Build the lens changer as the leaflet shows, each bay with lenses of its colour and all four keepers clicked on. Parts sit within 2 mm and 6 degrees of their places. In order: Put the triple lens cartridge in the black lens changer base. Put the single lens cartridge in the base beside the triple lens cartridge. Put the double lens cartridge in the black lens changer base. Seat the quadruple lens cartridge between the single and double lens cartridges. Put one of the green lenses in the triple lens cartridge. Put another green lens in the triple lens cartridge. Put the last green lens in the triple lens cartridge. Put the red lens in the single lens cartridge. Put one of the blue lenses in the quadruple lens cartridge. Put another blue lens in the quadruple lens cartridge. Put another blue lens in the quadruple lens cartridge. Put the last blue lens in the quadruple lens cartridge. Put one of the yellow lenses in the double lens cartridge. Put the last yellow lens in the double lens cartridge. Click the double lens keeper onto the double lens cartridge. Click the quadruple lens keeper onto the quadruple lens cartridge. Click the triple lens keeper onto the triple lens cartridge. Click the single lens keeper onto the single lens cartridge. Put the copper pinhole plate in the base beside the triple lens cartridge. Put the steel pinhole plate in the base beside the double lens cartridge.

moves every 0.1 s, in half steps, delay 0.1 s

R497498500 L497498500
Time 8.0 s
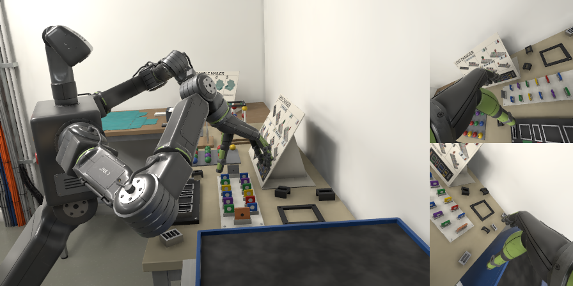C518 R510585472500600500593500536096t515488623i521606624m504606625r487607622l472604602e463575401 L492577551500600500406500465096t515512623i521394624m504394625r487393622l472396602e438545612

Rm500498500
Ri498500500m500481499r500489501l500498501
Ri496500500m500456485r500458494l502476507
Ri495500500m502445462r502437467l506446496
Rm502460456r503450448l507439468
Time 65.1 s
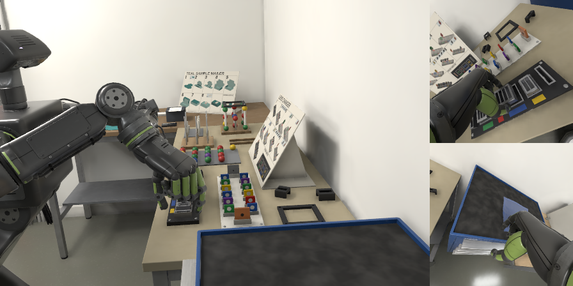C518 R477582414500600500594500467036t515512624i515581625m507544574r490540566l479539560e393561383 L466629536500600500400500499025t515482624i516429625m506455563r490458556l478458551e424580612

L499508494
L498514499
L498518503
L498516503
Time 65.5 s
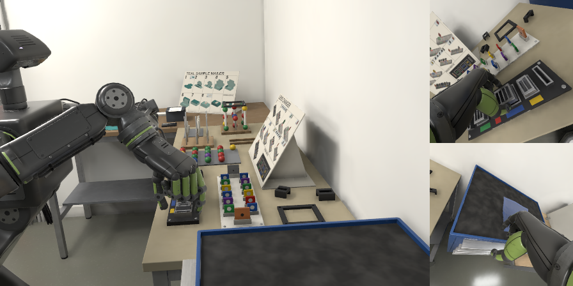C518 R477582414500600500594500467036t515512624i515581625m507544574r490540566l479539560e393561383 L466631535500600501400500499025t516482624i516429625m506455563r490457556l478458551e425581611

hold
hold
hold
hold
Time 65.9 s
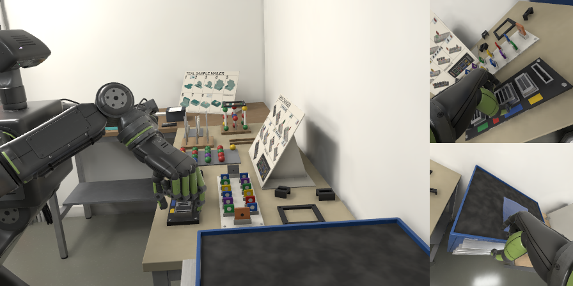C518 R477582414500600500594500467036t515512624i515581625m507544574r490540566l479539560e393561383 L466634535500600500400500499025t516482624i516429625m506455563r490457556l478458551e424582611

hold
L499502502t501489498i501511497
Lt500501500i500501500
Lt500502500i500498500
Lt500503500i500495500
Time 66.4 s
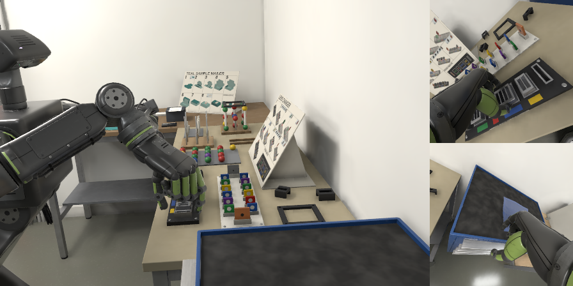C518 R477582414500600500594500467036t515512624i515581625m507544574r490540566l479539560e393561383 L466634535500600500400500499027t516484624i515429625m506455563r490457556l478458551e424582611

Lt500506500i500490500m500501503r500501502l500501501
Lt499506500i500489500m500501507r500502504l500502504
Lt499504500m500501508r500501503l500501503
L499496502t500499500i500499500m500500506r500501506l501501506
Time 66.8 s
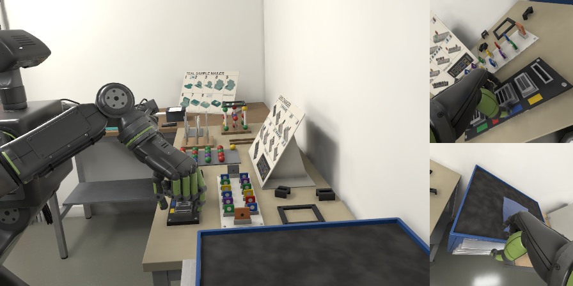C518 R477582414500600500594500467036t515512624i515581625m507544574r490540566l479539560e393561383 L466634535500600500400500499036t516489624i515420625m506456566r490458558l478460553e424582611

L499478502t500497500m500500505
L500456500r500501505l501501504
L512438491r500500502e513464490
L530434480r500500502e522460474
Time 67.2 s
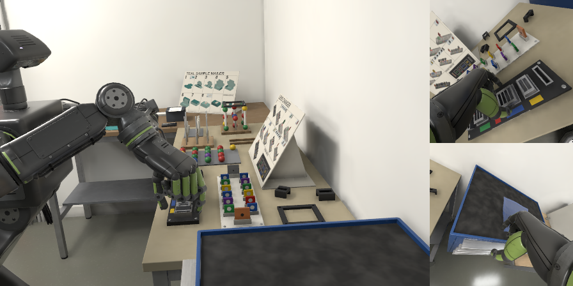C518 R477582414500600500594500467036t515512624i515581625m507544574r490540566l479539560e393561383 L466630535500600500400500499036t515488624i515418625m506457573r490460564l479461559e425580611

L555454464e530476457
L571482453e535492441
L577494448e535498431
L577496448e532498429
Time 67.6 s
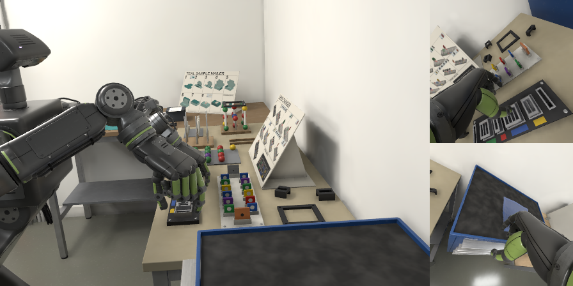C518 R477583414500600500594500467036t515512624i515581625m507544574r490540566l479539560e393560383 L480620526499600501400499499035t515488624i515418625m506457574r490460566l479461559e433575598

L571498453e525500434
L562500459e521500436
L555504464e515502444
L545510471e510506454
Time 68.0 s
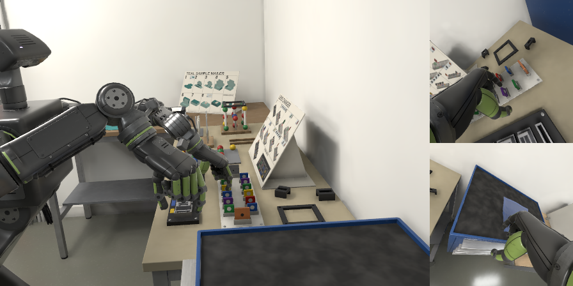C518 R477582414500600500594500467036t515512624i515581625m507544574r490540566l479539560e393560383 L494620516499600501400499499035t515488624i515418625m506457574r490460566l479461559e437574587

L529518482e507512465
L514526491e503512480
L507522498e501512488
L502514501
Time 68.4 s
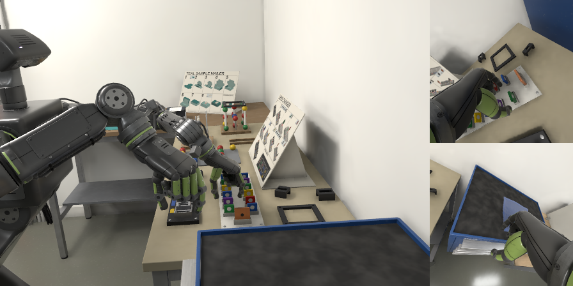C518 R477583414500600500594500467036t515512624i515581625m507544574r490540566l479539560e393560383 L501625511499600501400499499035t515488624i515418625m506457574r490460566l479461559e438576579

hold
hold
hold
hold
hold
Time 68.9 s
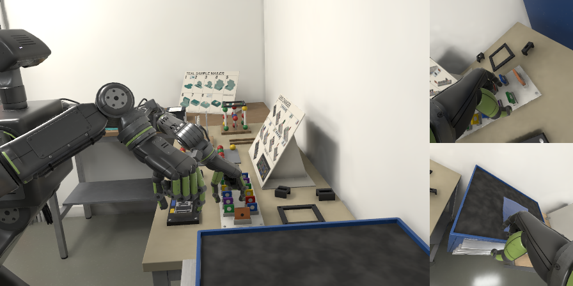C518 R477582414500600500594500467036t515512624i515581625m507544574r490540566l479539560e393560383 L501627511500600500400500499035t515488624i515418625m506457574r490460566l479461559e438577579

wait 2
L496514499
L494530498
L494530501
L496522502
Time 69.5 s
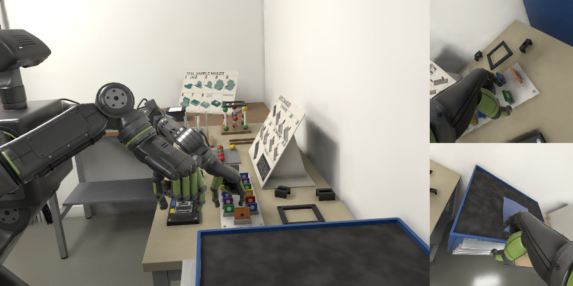C518 R477582414500600500594500467036t515512624i515581625m507544574r490540566l479539560e393560383 L501632510500600501400500499035t515488624i515418625m506457574r490460566l479461559e438580579

L496512502
hold
hold
L499498502t500495500i500505500
L502498501
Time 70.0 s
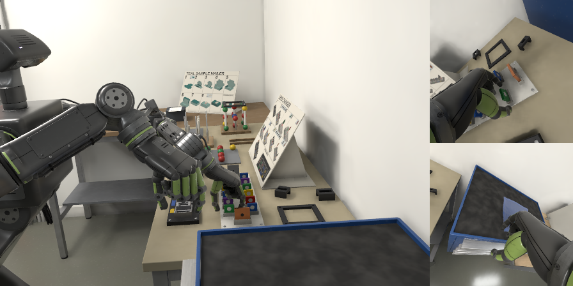C518 R477582414500600500594500467036t515512624i515581625m507544574r490540566l479539560e393560383 L501634510500600500400500499035t515488624i515419625m506457574r490460566l479461559e438581579

Li500505500
Lt500496500i500505500
Lt500496500i500505500
Li500505500
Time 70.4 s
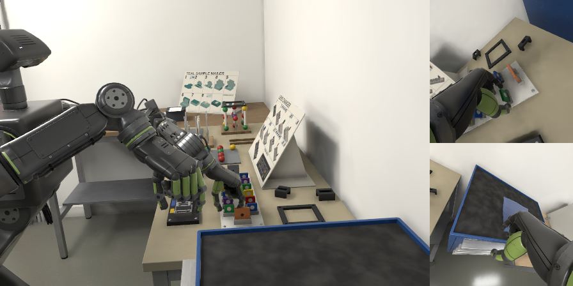C518 R477582414500600500594500467036t515512624i515581625m507544574r490540566l479539560e393560383 L501634510500600500400500499026t515482624i515426625m506457574r490460566l479461559e438581578

Lt500496500i500505500
Lt500496500i500505500
Lt500496500i500505500
Lt500496500i500505500
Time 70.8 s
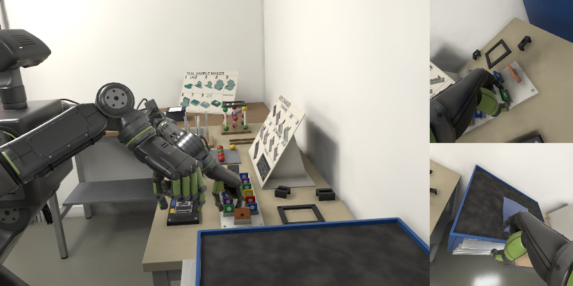C518 R477582414500600500594500467036t515512624i515581625m507544574r490540566l479539560e393560383 L501634510500600500400500499017t516477624i515432625m507457574r490460566l479461559e438581578

Lt500495500i500505500
Lt500497499i500503499
Lt500491498i501509497m500500498r500500498l500500499
L498496503t501485496i502515495m500500497r500500497l501500497
L498476503t501483495i502516495m500500497
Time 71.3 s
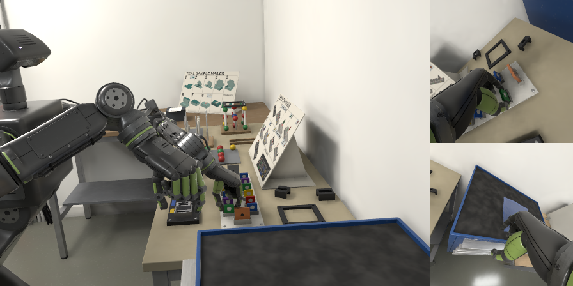C518 R477582414500600500594500467036t515512624i515581625m507544574r490540566l479539560e393560383 L501634510500600500400500499015t516475624i515434625m507457573r490460566l479461559e438581578

L496450502t501482495i502516495m500500497r500500497l501499497
L492424507m500500497r500500497l501500497e503458510
L484414521m500500497l500500498
L464436548m500500497r500500497l500500498
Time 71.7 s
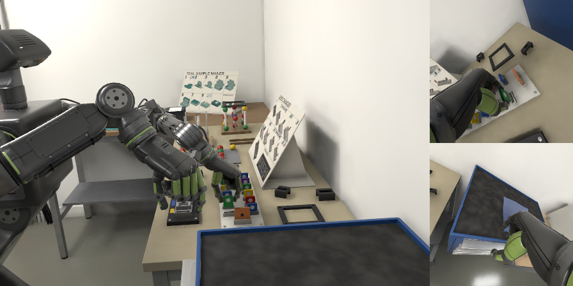C518 R477583414500600500594500467036t515512624i515581625m507544574r490540566l479539560e393561383 L500621511500600500400500499014t515474624i515435625m507456569r490460561l479461555e438573582

L444470573
L437490585m500500497r500499497l500499498
L434498586e462500589
L434500586e455496589
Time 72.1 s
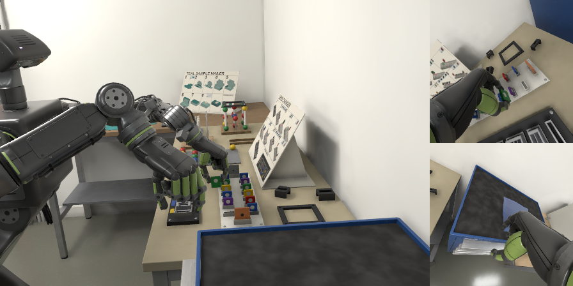C518 R477582415500600500595500467036t515512624i515581625m507544574r490540566l479539560e393560383 L489615527501600500400501499014t515474624i515435625m507456565r490459558l479460553e431572601

L434500586m500499498r500499499l500499499
L437500580
L440500575
L449500567r499499499l500499499
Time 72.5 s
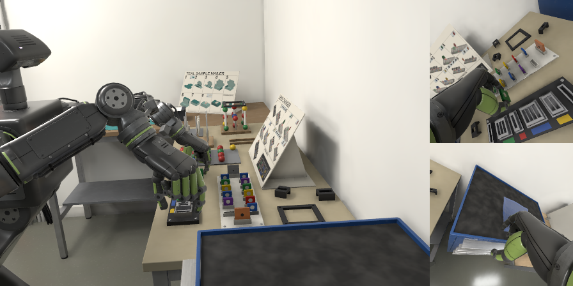C518 R477582414500600500594500467036t515512624i515581625m507544574r490540566l479539560e393561383 L475615545501600500400501499014t515474624i515435625m507455563r490458557l478459552e419573619

L458502558
L465508546
L473512532
L485514519
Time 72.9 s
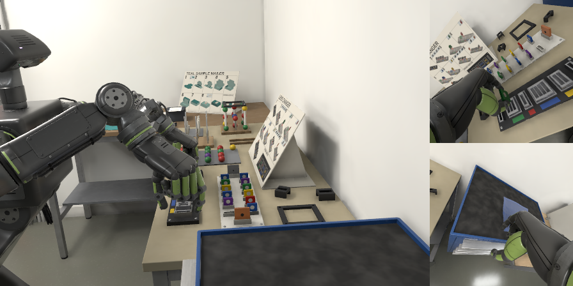C518 R477582414500600500594500467036t515512624i515581625m507544574r490540566l479539560e393561383 L467616556500600500400500499014t515474624i515435625m507455563r490458556l478458551e411573627

L493512510
L498506503
hold
hold
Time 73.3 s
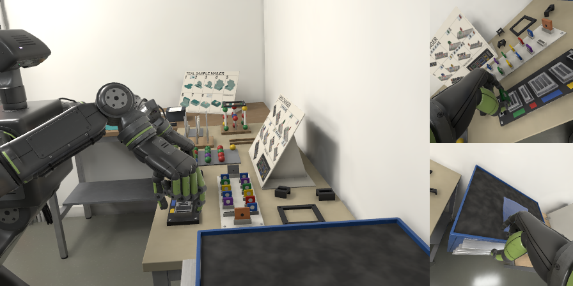C518 R477582414500600500594500467036t515512624i515581625m507544574r490540566l479539560e393561383 L466619558500600500400500499014t515474624i515435625m507455563r490458556l478458551e408574629

hold
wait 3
L497506500
L496514499
L496518499e500502500
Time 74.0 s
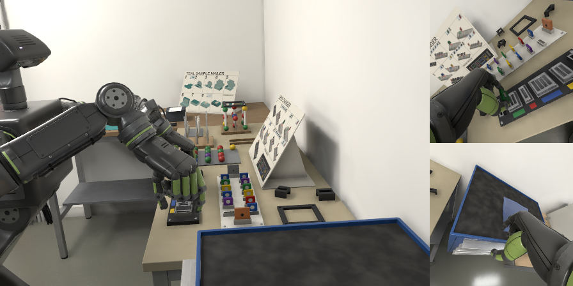C518 R477582414500600500594500467036t515512624i515581625m507544574r490540566l479539560e393561383 L465620558500600500400500499014t515474624i515435625m507455563r490458556l478458551e408575629

L497520500
L499520502
L499520502
L499520502
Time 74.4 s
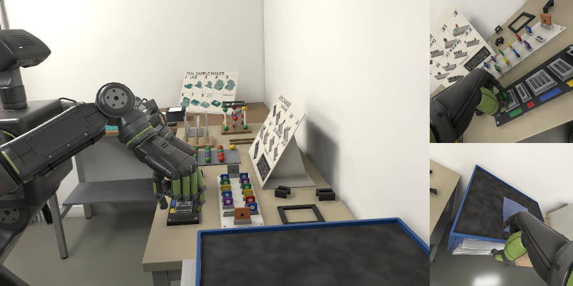C518 R477582414500600500594500467036t515512624i515581625m507544574r490540566l479539560e393560383 L465624558500600501400500499014t515474624i515435625m507455563r490458556l478458551e408576629

L499520502
L496520502
L496520502
hold
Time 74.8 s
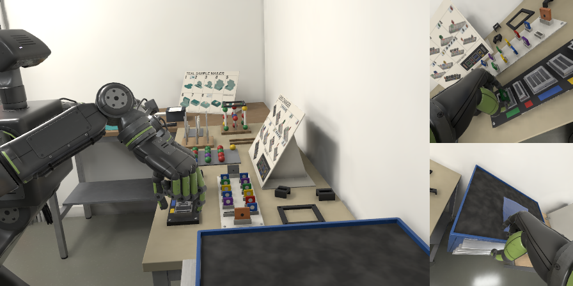C518 R477582414500600500594500467036t515512624i515581625m507544574r490540566l479539560e393560383 L465630558500600500400500499014t515474624i515435625m507455563r490458556l478458551e408579629

hold
hold
L499506502t501487497i502512497
Lt500496499i501504499
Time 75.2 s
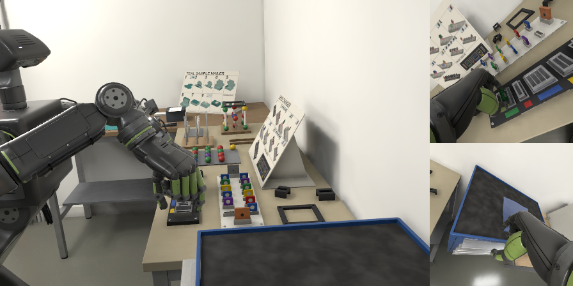C518 R477582414500600500594500467036t515512624i515581625m507544574r490540566l479539560e393560383 L465630558501600500400501499014t515474624i515435625m507455563r490458556l478458551e408579629

Lt500501500i500499500
Lt500503500i500496500
Lt500504500i500494501
L497502500t500505500i500491501m500501505r500500503l501502504
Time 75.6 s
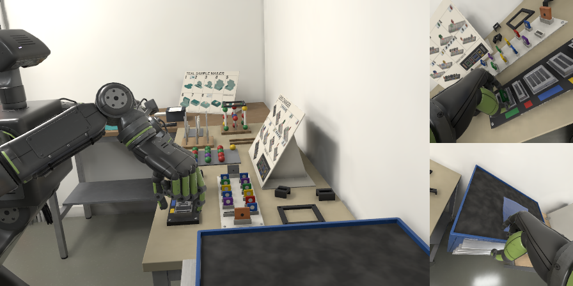C518 R477582414500600500594500467036t515512624i515581625m507544574r490540566l479539560e393560383 L466630558501600500400501499018t515478624i515434625m507455563r490458556l478458551e408579629

L497482500i500490501m500500506r500501504l500501503
L502458501t500503500i500492500m500500506r500500505l501502506
L528446496t500499500i500499500m499500506r500500504l500501503
L558448489m499501505r500500503l500500503e534478475
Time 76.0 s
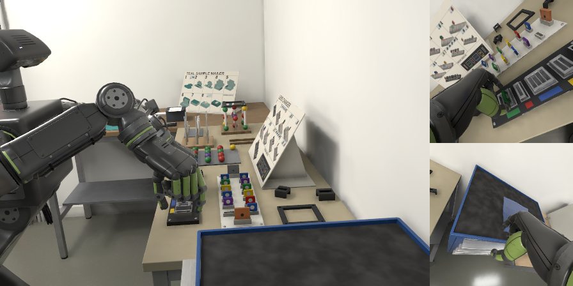C518 R477582414500600500594500467036t515512624i515581625m507544574r490540566l479539560e393560383 L467625558500600500400500499028t515482624i515423625m507456569r490458561l478460556e409576628

L581468486r500500502l500500502e544480466
L593490483i500501500r500500502
L596500483
R498494503500500500500 L598498484l501500501
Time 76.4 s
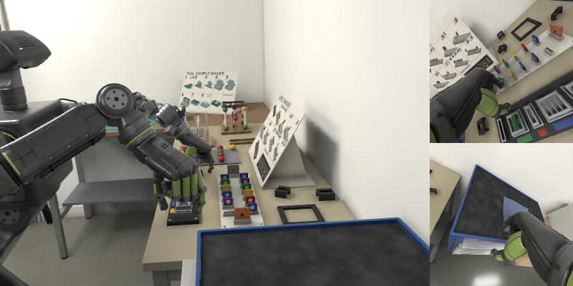C518 R477583414500600500594500467036t515512624i515581625m507544574r490540566l479539560e393561383 L485620554499600501400499499025t515481624i515425625m506457573r490458564l478460558e420574618

R496496502 L598500484r500501501
L595502484
L587504486e537500438
L577512488r500501501e535498438
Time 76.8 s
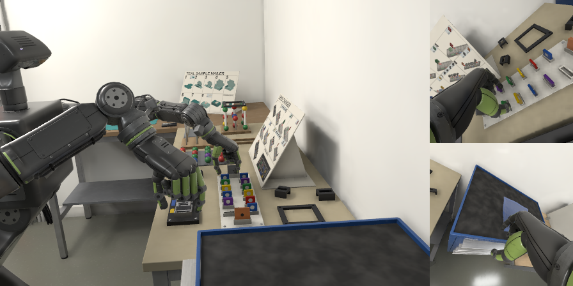C518 R477582414500600500594500467036t515512624i515581625m507544574r490540566l479539560e393561383 L505620551499600500400499499025t515481624i515425625m506457574r490459565l479460559e428575608

L556528492
L530546497
R498494503 L512546501
L502540504
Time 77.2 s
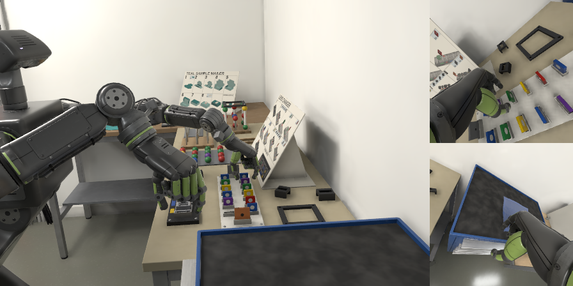C518 R477582414500600500594500467036t515512624i515581625m507544574r490540566l479539560e393561383 L518626548499600500400499500025t515481624i515425625m506457574r490460566l479460559e433577598

L499526502
L497516500
hold
hold
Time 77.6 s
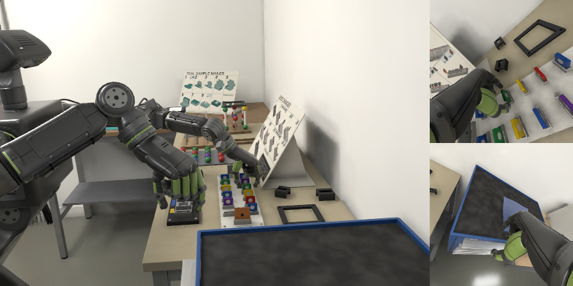C518 R477582414500600500594500467036t515512624i515581625m507544574r490540566l479539560e393561383 L518633548500600500400500499025t515481624i515425625m506457574r490460566l479460559e433580597

hold
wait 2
L497498500t500495500i500505500
hold
Li500505500
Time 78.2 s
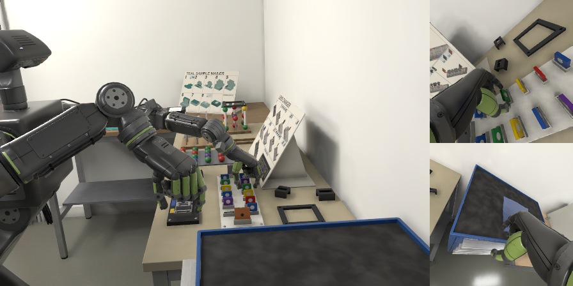C518 R477582414500600500594500467036t515512624i515581625m507544574r490540566l479539560e393561383 L518633548500600500400500499020t515477624i515428626m506457574r490460566l479460559e433580597

Lt500496500i500505500
Lt500496500i500505500
L497498500t500496500i500505500
Lt500499500i500501500
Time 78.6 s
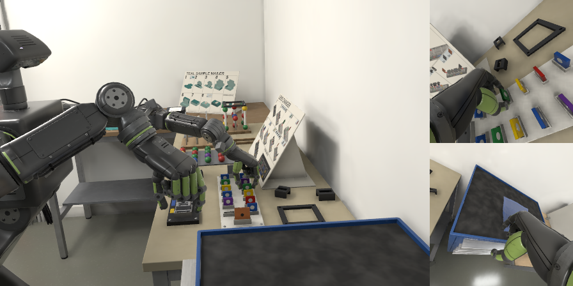C518 R477582414500600500594500467036t515512624i515581625m507544574r490540566l479539560e393561383 L518633548500600500400500499015t515475625i515432626m506457574r490460566l479460559e433580597

L499496502t500494498i500507498r500500499
L499478502t501487497i502514496m500500497r500500497l500500498
L496456502t501482495i502518494
L492428504m500500497r500500497l501500497
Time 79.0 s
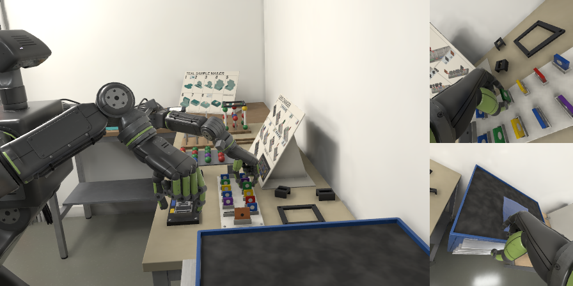C518 R477582414500600500594500467036t515512624i515581625m507544574r490540566l479539560e393561383 L518629548500600500400500499013t515474624i516434625m506457571r490460564l479460558e433578597

L481416505m500500497r500500497
L450434512t502482495i503516495m500500497l501499498e480468543
L420466522m500500497r500500497l500500498e466482565
L405486526m500500497l500500498e461490568
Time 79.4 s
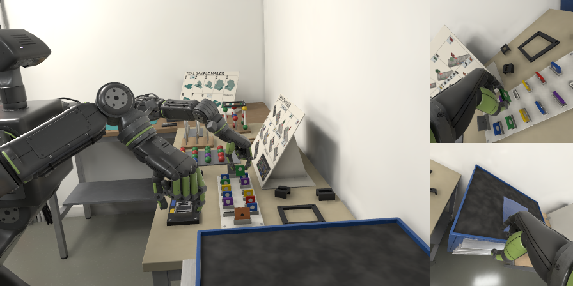C518 R477582414500600500594500467036t515512624i515581625m507544574r490540566l479539560e393560383 L511616550500600500400500499013t515474624i515434625m506457568r490460561l479460555e431573602

L399498526m500500497r500499497l500500498
L401500525
L403498524499500502500m500499498r500499498l500499498
L407500522
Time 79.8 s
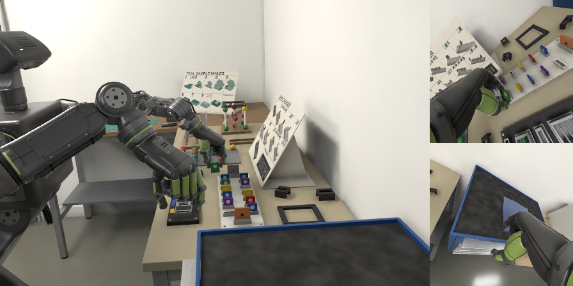C518 R477582414500600500594500467036t515512624i515581625m507544574r490540566l479539560e393561383 L489615555501600501400501499013t515473624i516434625m506457565r490459558l479460553e421572617

L413500522
L425502519m500499499r500499499l500499499
L438504515e465492529
L453508512e473498519
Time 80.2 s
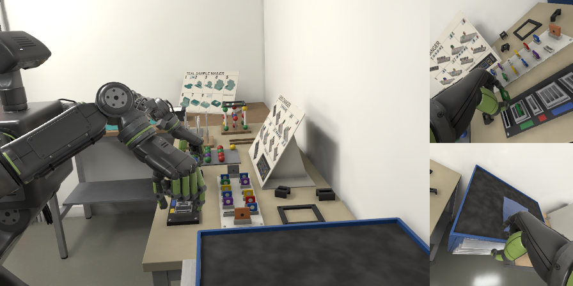C518 R477582414500600500594500467036t515512624i515581625m507544574r490540566l479539560e393561383 L470615560501600500400501499014t515473624i516434625m506455563r490458557l478458551e409572629

Re502496501 L466512509r500499499e480504513
L478516506
L488512503
hold
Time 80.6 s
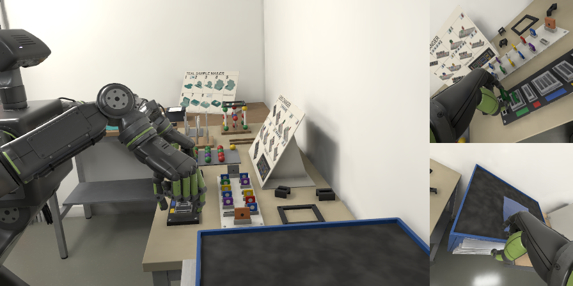C518 R477582414500600500594500467036t515512624i515581625m507544574r490540566l479539560e393560383 L465618561500600500400500499014t515473624i516434625m506455563r490458556l478458551e406573631

hold
L499500502
hold
hold
hold
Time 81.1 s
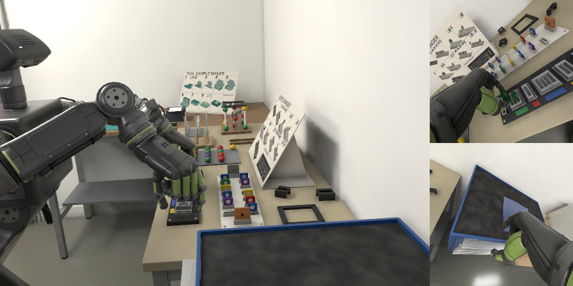C518 R477582414500600500594500467036t515512624i515581625m507544574r490540566l479539560e393560383 L465619561500600500400500499014t515473624i516434625m506455563r490458556l478458551e406573631

hold
L497506500
L497514500
L497518500
L497518500
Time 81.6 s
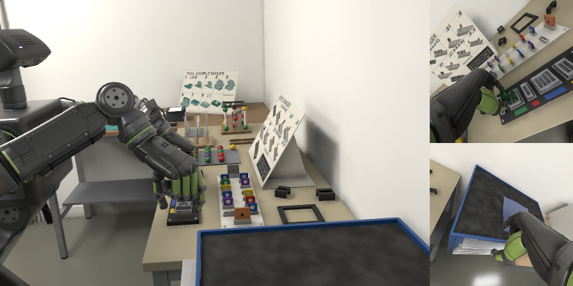C518 R477582414500600500594500467036t515512624i515581625m507544574r490540566l479539560e393560383 L465622561500600500400500499014t515473624i516434625m506455563r490458556l478458551e405574631

L497518500
L497518500
L499520502
L499522502
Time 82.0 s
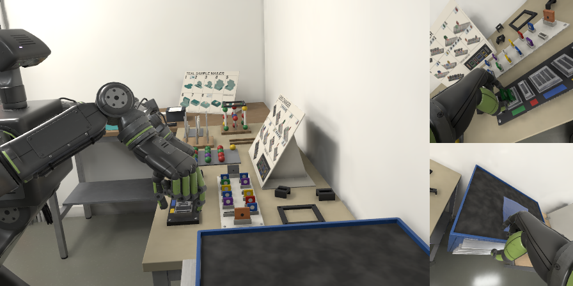C518 R477582414500600500594500467036t515512624i515581625m507544574r490540566l479539560e393560383 L465626561500600500400500499014t515473624i516434625m506455563r490458556l478458551e405577631

L499522502
L499518502
L499510502
Lt503483495r499499500
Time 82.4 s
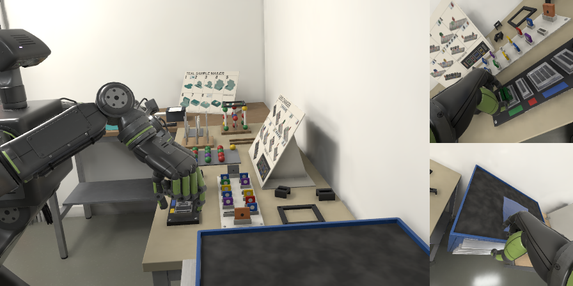C518 R477582414500600500594500467036t515512624i515581625m507544574r490540566l479539560e393560383 L465630561500600500400500499014t515474624i516434625m506455563r490458556l478458551e405578631

hold
hold
L497504500t501491498i501508498
Lt499500500i500499500r501500500
L496504502t500502500i500498500
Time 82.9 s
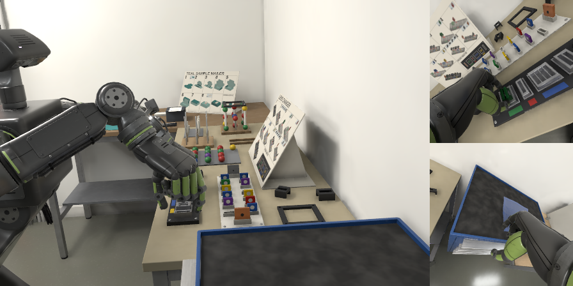C518 R477582414500600500594500467036t515512624i515581625m507544574r490540566l479539560e393560383 L465630561501600500400501499015t516474624i516434625m506455563r490457556l478458551e405579631

Lt500504500i500496500
Lt500506500i500493500m500501503r500501502l500501501
L496498502t500506500i500492500m500501506r500503503l500500503
L499476502t499505500i499493500m500502507r499502506l500501503
